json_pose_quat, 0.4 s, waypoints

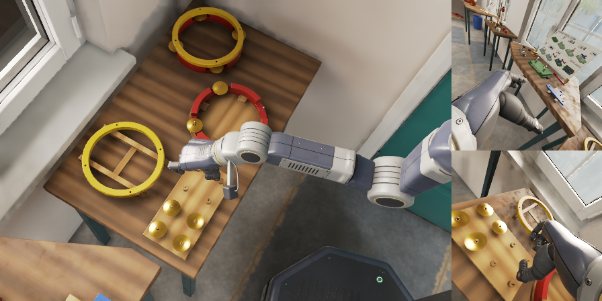R 535 -196 63, 2 0 -100, 100 9 2, 31, tips 16 15 107, 16 79 108, 6 44 74, -10 40 66, -21 39 60. L 385 233 313, 78 -38 -50, -46 -89 -5, 96, tips 15 12 123, 21 -106 124, 4 -106 125, -13 -107 122, -28 -104 102. Base. Camera 425 204 1122, 5 -42 -91, -96 -26 7
{"right": {"position": [0.535, -0.196, 0.063], "rotation": [0.007, 0.674, 0.739, 0.006], "gripper": 0.031, "thumb": [0.016, 0.015, 0.107], "index": [0.016, 0.079, 0.108], "middle": [0.006, 0.044, 0.074], "ring": [-0.010, 0.040, 0.066], "little": [-0.021, 0.039, 0.060]}, "left": {"position": [0.385, 0.233, 0.313], "rotation": [0.098, 0.839, -0.219, 0.488], "gripper": 0.096, "thumb": [0.015, 0.012, 0.123], "index": [0.021, -0.106, 0.124], "middle": [0.004, -0.106, 0.125], "ring": [-0.013, -0.107, 0.122], "little": [-0.028, -0.104, 0.102]}, "base": [0.000, 0.000, 0.000]}

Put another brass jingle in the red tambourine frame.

{"right": {"position": [0.509, -0.111, 0.052], "rotation": [0.008, 0.683, 0.730, 0.005], "thumb": [0.016, 0.015, 0.108]}, "left": {"position": [0.385, 0.234, 0.313]}}
